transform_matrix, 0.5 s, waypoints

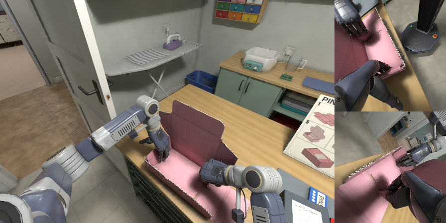R 431 -64 897, 29 -6 -95, 22 98 1, 0, tips 14 38 123, 21 50 125, 4 51 123, -12 51 121, -29 51 109. L 505 191 905, 12 42 -90, 25 86 44, 96, tips 15 12 123, 21 -105 125, 4 -106 125, -13 -107 121, -24 -94 106. Base. Head 14 40. Camera 113 22 1488, 74 18 -65, 24 -97 0
right matrix: -0.931 0.219 0.293 0.431 0.211 0.976 -0.059 -0.064 -0.299 0.007 -0.954 0.897; gripper: 0.000; thumb: 0.014 0.038 0.123; index: 0.021 0.050 0.125; middle: 0.004 0.051 0.123; ring: -0.012 0.051 0.121; little: -0.029 0.051 0.109
left matrix: -0.960 0.253 0.118 0.505 0.279 0.862 0.424 0.191 0.006 0.440 -0.898 0.905; gripper: 0.096; thumb: 0.015 0.012 0.123; index: 0.021 -0.105 0.125; middle: 0.004 -0.106 0.125; ring: -0.013 -0.107 0.121; little: -0.024 -0.094 0.106
base: 0.000 0.000 0.000
head: 0.244 0.702

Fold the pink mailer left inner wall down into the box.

right matrix: -0.935 0.223 0.277 0.432 0.214 0.975 -0.062 -0.066 -0.284 0.001 -0.959 0.886; thumb: 0.020 0.069 0.107; index: 0.019 0.030 0.115; middle: 0.004 0.044 0.120; ring: -0.012 0.048 0.120; little: -0.027 0.048 0.109
left matrix: -0.946 0.292 0.142 0.511 0.325 0.842 0.430 0.193 0.006 0.453 -0.892 0.905; thumb: 0.015 0.012 0.124; index: 0.021 -0.106 0.124; ring: -0.013 -0.107 0.122; little: -0.025 -0.093 0.106
